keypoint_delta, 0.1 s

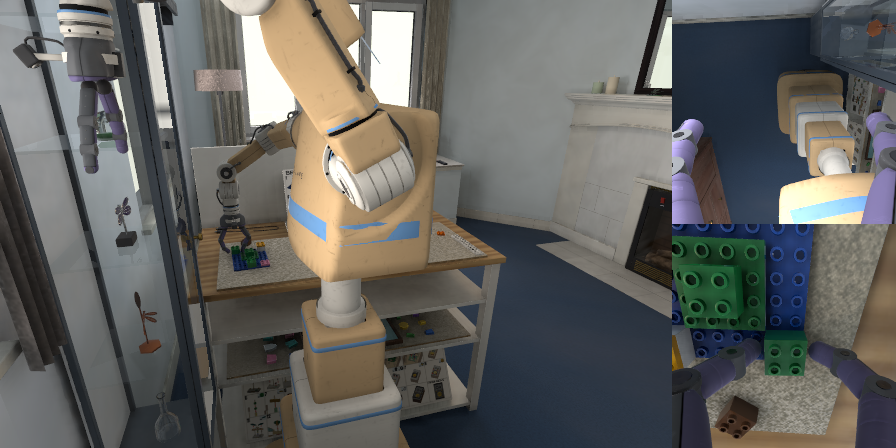R -390 606 1338, 0 100 0, -95 0 -30, 37, tips 0 -26 145, 0 27 146. L -328 95 548, -4 100 -1, -24 0 97, 126, tips 0 75 146, 0 -74 147. Base. Camera 641, 0 35 94, 100 1 0

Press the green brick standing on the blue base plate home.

R500500500505499502496499499t500498500i500501500 L500500500500500501500500501 B500500500
